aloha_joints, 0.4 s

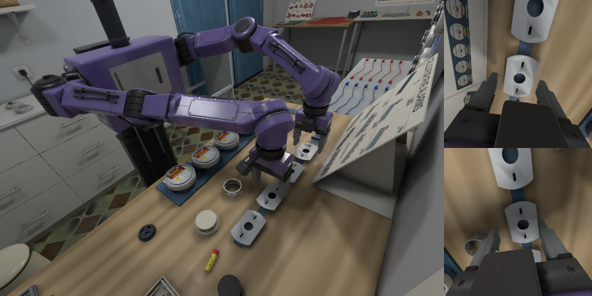R joints 87 -22 45 2 -13 -104 -35, 643 -1 49, 0 0 -100, 100 2 0, 70. L joints 103 21 51 53 -33 -85 -42, 653 227 46, 0 0 -100, -100 -1 0, 70. Torso joints 732. Base. Camera 826 -319 485, -58 53 -62, 74 66 -13
[1.805, 0.363, 0.881, 0.927, -0.573, -1.489, -0.732, 0.75, 1.514, -0.391, 0.777, 0.032, -0.234, -1.810, -0.608, 0.75, 0.732, 0.000, 0.000, 0.000]

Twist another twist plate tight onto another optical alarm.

[1.816, 0.376, 0.875, 0.961, -0.581, -1.477, -0.722, 0.75, 1.532, -0.373, 0.775, 0.077, -0.236, -1.790, -0.603, 0.75, 0.732, 0.002, 0.000, 0.000]
